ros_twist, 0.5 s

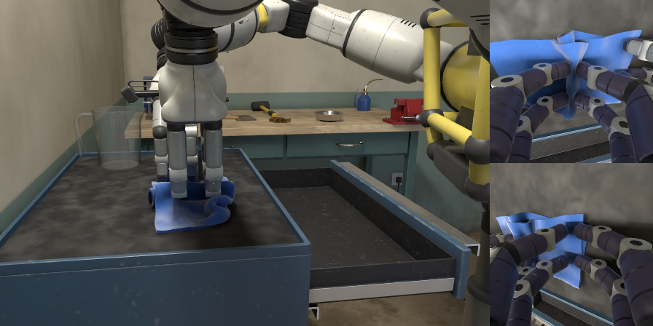R 691 68 994, -14 47 -87, 22 -84 -49, 9, tips 30 -17 234, 29 17 235, -29 17 234, -29 -17 234. L 623 179 1003, 7 -24 -97, 30 -92 25, 3, tips 29 17 233, 29 -12 231, -29 -14 232, -29 15 233. Camera 404 945 1242, 16 -96 -24, -99 -16 0

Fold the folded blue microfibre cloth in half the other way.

right_twist: {linear: {x: 0.000, y: -0.005, z: 0.000}, angular: {x: 0.17, y: 0.05, z: 0.00}}
right_gripper: {position: 0.015}
right_thumb: {thumb_x: 0.000, thumb_y: 0.000, thumb_z: 0.000}
right_index: {index_x: 0.000, index_y: 0.002, index_z: 0.000}
right_middle: {middle_x: 0.000, middle_y: 0.000, middle_z: 0.003}
right_ring: {ring_x: 0.000, ring_y: 0.000, ring_z: 0.000}
left_twist: {linear: {x: 0.009, y: -0.030, z: 0.076}, angular: {x: -0.21, y: -0.20, z: -0.01}}
left_gripper: {position: 0.000}
left_thumb: {thumb_x: 0.000, thumb_y: 0.000, thumb_z: 0.000}
left_index: {index_x: 0.000, index_y: 0.000, index_z: 0.000}
left_middle: {middle_x: 0.000, middle_y: 0.000, middle_z: 0.000}
left_ring: {ring_x: 0.000, ring_y: 0.000, ring_z: 0.000}
